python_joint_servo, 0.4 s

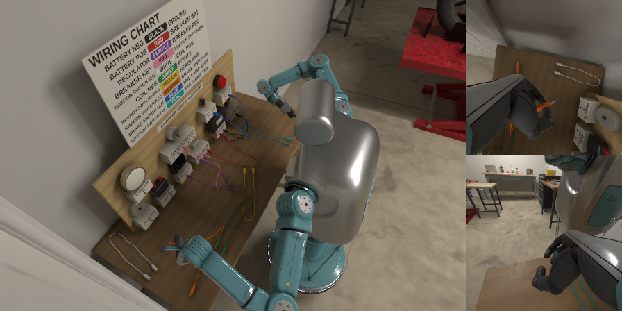R joints 116 61 -118 104 -61 111 90, 331 -390 919, -27 -51 -82, -82 57 -8, 11, tips 18 29 106, 18 66 107, 6 44 74. L joints 141 114 -108 120 -93 82 -32, 420 495 1007, 80 -44 -40, 19 -45 87, 1, tips 18 -35 106, 18 -58 108, 6 -44 63. Torso joints 231. Base. Camera 15 678 1927, 35 -52 -78, -87 -49 -6
right.servo_j([2.020, 1.069, -2.067, 1.814, -1.059, 1.931, 1.568])
right.gripper.move(0.011)
right.move_thumb(0.018, 0.029, 0.106)
right.move_index(0.018, 0.066, 0.107)
right.move_middle(0.006, 0.044, 0.074)
left.servo_j([2.464, 1.991, -1.877, 2.092, -1.624, 1.437, -0.567])
left.gripper.move(0.001)
left.move_thumb(0.018, -0.035, 0.106)
left.move_index(0.018, -0.058, 0.108)
left.move_middle(0.006, -0.044, 0.063)
torso.move(0.231)
base.move(0.000, 0.000, 0.000)

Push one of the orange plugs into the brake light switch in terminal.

right.servo_j([2.017, 1.067, -2.068, 1.812, -1.060, 1.929, 1.566])
right.move_middle(0.006, 0.043, 0.074)
left.servo_j([2.548, 1.913, -1.792, 2.029, -1.465, 1.472, -0.642])
left.gripper.move(0.000)
left.move_thumb(0.018, -0.038, 0.104)
left.move_index(0.019, -0.055, 0.106)
